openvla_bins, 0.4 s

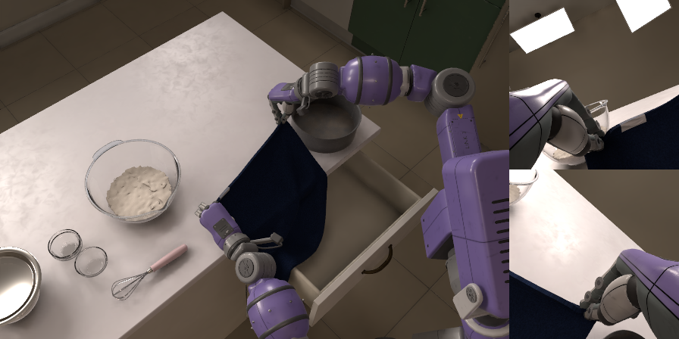R 72 -141 1324, 1 57 82, -80 -49 35, 0, tips 14 40 125, 25 46 124, 5 52 126, -10 43 55. L -107 102 1208, -32 -12 94, 56 77 29, 0, tips 13 -40 125, 20 -50 126, 3 -49 126, -12 -47 122. Camera 2047, 0 -57 -82

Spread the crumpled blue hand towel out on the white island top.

113 132 163 129 125 125 0 128 128 128 128 128 128 128 128 128 128 128 128 119 128 146 128 120 132 1 128 128 128 128 128 128 128 128 128 128 128 128
